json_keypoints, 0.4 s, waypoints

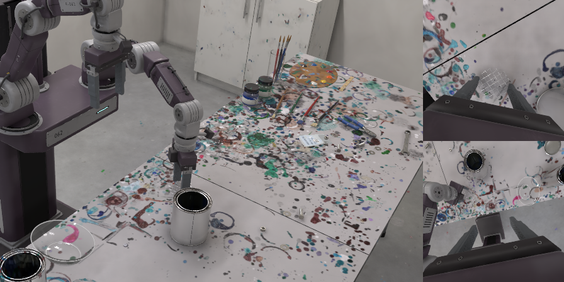R 407 -180 361, 1 3 -100, -1 -100 -3, 86. L 544 7 25, 0 0 -100, 76 -65 0, 76. Camera 1274 -1208 1095, -40 75 -53, 84 52 11
{"right": {"points": [405.7, -184.3, 480.8, 407.4, -127.4, 362.6, 406.3, -233.3, 359.1]}, "left": {"points": [544.4, 7.2, 144.5, 580.6, -24.7, 24.6, 507.7, 38.2, 24.4]}}

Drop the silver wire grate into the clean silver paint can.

{"right": {"points": [429.7, -166.5, 419.9, 446.4, -111.8, 311.5, 442.3, -159.5, 298.2]}, "left": {"points": [548.2, 29.4, 202.2, 576.5, -25.4, 89.6, 502.3, 27.5, 82.3]}}
